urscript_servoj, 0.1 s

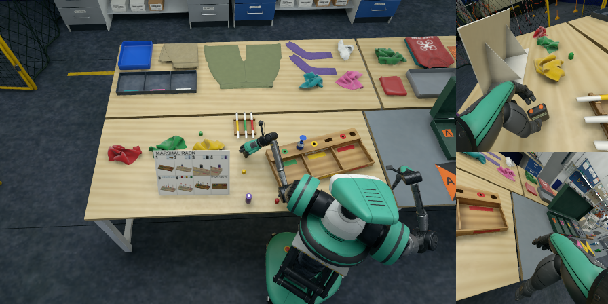R joints 50 37 -25 130 40 -114 45, 451 -168 256, 0 0 -100, 100 0 0, 96, tips 15 -12 123, 21 106 124, 4 106 125, -13 107 122, -28 104 102. L joints 23 9 47 106 -47 -102 83, 291 638 91, 20 28 -94, 81 -59 0, 39, tips 15 -21 124, 24 -76 125, 6 -76 125, -10 -40 65, -21 -39 59. Torso joints 258. Base. Camera -669 169 1725, 45 29 -84, 54 -84 0
servoj([0.8702, 0.6425, -0.4301, 2.2747, 0.6991, -1.9878, 0.7789]) # right
rq_move(0) # right
set_thumb([0.015, -0.012, 0.123]) # right
set_index([0.021, 0.106, 0.124]) # right
set_middle([0.004, 0.106, 0.125]) # right
set_ring([-0.013, 0.107, 0.122]) # right
set_little([-0.028, 0.104, 0.102]) # right
servoj([0.4100, 0.1502, 0.8187, 1.8508, -0.8213, -1.7804, 1.4544]) # left
rq_move(151) # left
set_thumb([0.015, -0.021, 0.124]) # left
set_index([0.024, -0.076, 0.125]) # left
set_middle([0.006, -0.076, 0.125]) # left
set_ring([-0.010, -0.040, 0.065]) # left
set_little([-0.021, -0.039, 0.059]) # left
set_torso([0.258])
set_base([0.000, 0.000, 0.0000])

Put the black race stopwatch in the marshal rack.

servoj([0.4040, 0.1426, 0.8267, 1.8182, -0.8147, -1.7447, 1.4814]) # left
rq_move(155) # left
set_index([0.023, -0.074, 0.125]) # left
set_middle([0.006, -0.074, 0.125]) # left
set_ring([-0.010, -0.040, 0.066]) # left
set_base([0.000, 0.000, -0.0001])
